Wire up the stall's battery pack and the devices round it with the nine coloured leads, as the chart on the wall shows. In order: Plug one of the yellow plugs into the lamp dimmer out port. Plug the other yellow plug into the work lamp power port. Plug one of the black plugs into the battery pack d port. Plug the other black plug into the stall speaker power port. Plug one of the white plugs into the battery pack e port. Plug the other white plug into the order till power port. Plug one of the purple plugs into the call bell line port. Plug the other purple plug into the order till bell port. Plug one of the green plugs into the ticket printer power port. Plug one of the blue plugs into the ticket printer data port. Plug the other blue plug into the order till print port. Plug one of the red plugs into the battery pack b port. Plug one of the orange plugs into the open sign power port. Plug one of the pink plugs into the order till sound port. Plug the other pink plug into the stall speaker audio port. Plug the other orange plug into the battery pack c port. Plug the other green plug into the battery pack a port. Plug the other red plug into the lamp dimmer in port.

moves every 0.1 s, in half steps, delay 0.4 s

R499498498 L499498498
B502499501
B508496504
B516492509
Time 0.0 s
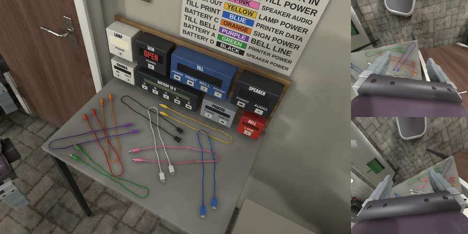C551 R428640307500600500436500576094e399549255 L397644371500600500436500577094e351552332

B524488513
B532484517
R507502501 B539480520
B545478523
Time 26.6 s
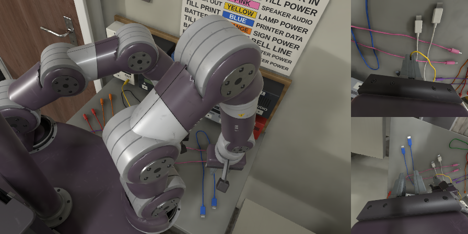C551 R547677339501599514400500506024e522557316 L514718382499600507400500496003e489597370

hold
L497498499
hold
hold
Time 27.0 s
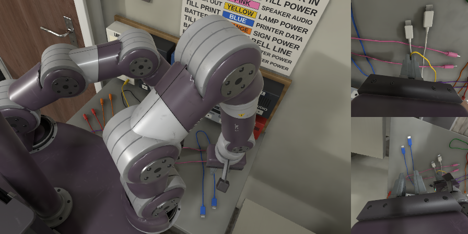C551 R547677339501599514400500506024e522557316 L512721380500600507400500500003e489598370

L497498499500502500515
hold
hold
hold
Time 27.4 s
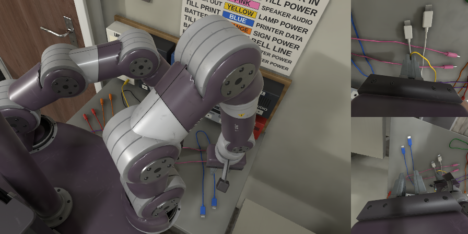C551 R547677339501599514400500506024e522557316 L512721380500600507400500500003e489598369

L497484504
L497460513502500499500
L497442535506500499500
L497438564513500500505
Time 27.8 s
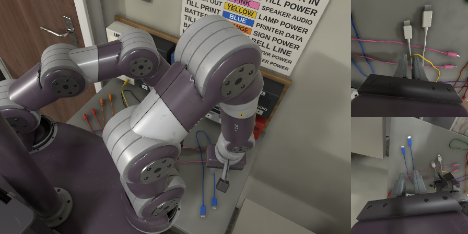C551 R547677339501599514400500506024e522557316 L512721380500600507400499501018e489598369

L498444589518500500500
L500456603520500499500
L500476612522500500500
L500498616522500500500
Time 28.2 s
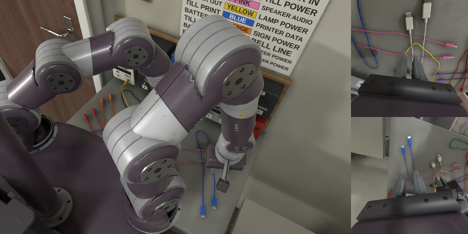C551 R547677339501599514400500506024e522557316 L512710388500599512400500501022e485590372

L501518609522500500500
L499538597520500499500
R497498499 L499550570515500499500e510558533
L497552535511500499500e513554518
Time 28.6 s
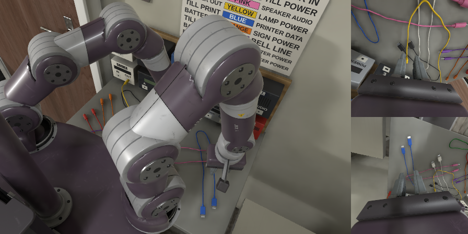C551 R547677339501599514400500506024e522557316 L512705412501597526400500501023e480590381

L497538513e509540509
L499520503e505522502
Le503508501
L499502498
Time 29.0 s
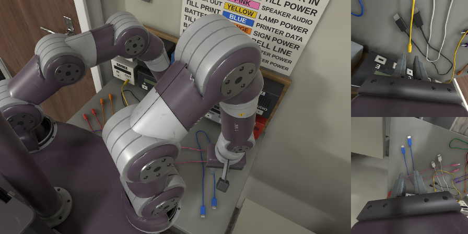C551 R547677340501599514400500506024e522557316 L512715427500593536400500501023e482601388

hold
L497500499
hold
hold
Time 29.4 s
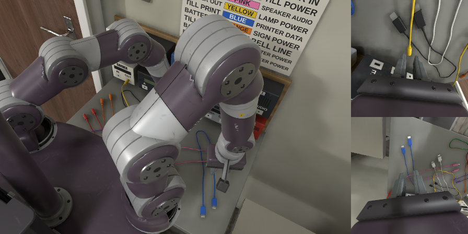C551 R547677339501599514400500506024e522557316 L512718427500593537400500501023e483604388

L501502497500490500500
L504506494500482500500
L504510494500482500500
L503514496500486500500
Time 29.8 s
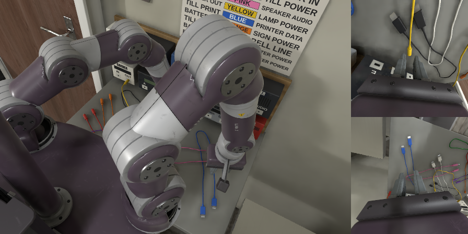C551 R547677339501599514400500506024e522557316 L512718427501593537400500501023e483604388

L502514499
L498514501
L497512499
L497512499
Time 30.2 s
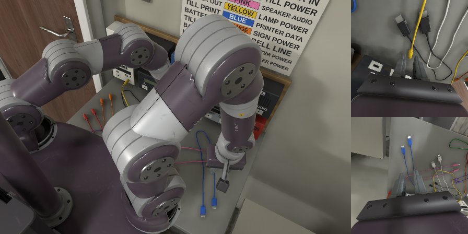C551 R547677339501599514400500506024e522557316 L513721427496593537401500489023e485607387

L497508499
L497506499502500499478
L499504498
L499504498
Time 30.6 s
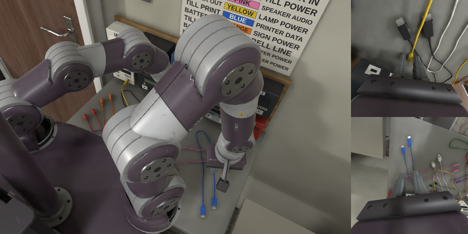C551 R547677339501599514400500506024e522557316 L513724427495593537401500488023e485611388

hold
hold
hold
hold
